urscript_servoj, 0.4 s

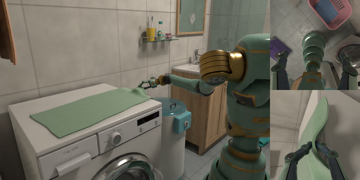R joints -48 -14 120 68 115 -49 90, -374 -450 878, -1 -96 -29, -34 27 -90, 0, tips 0 -8 97, 0 2 98. L joints 100 18 -69 101 -82 111 -4, 357 -3 1022, 0 0 -100, 0 -100 0, 83, tips 0 50 96, 0 -49 97. Torso joints 311. Camera 711 -394 1204, -95 -8 -30, -7 100 -3
servoj([-0.8390, -0.2392, 2.0978, 1.1919, 2.0097, -0.8636, 1.5695]) # right
rq_move(255) # right
set_thumb([0.000, -0.008, 0.097]) # right
set_index([0.000, 0.002, 0.098]) # right
servoj([1.7459, 0.3115, -1.2041, 1.7681, -1.4264, 1.9369, -0.0757]) # left
rq_move(0) # left
set_thumb([0.000, 0.050, 0.096]) # left
set_index([0.000, -0.049, 0.097]) # left
set_torso([0.311])

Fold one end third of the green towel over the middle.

servoj([-0.8956, -0.2799, 2.0235, 1.2972, 1.8921, -0.7923, 1.6588]) # right
set_thumb([0.000, 0.022, 0.073]) # right
set_index([0.000, -0.036, 0.056]) # right
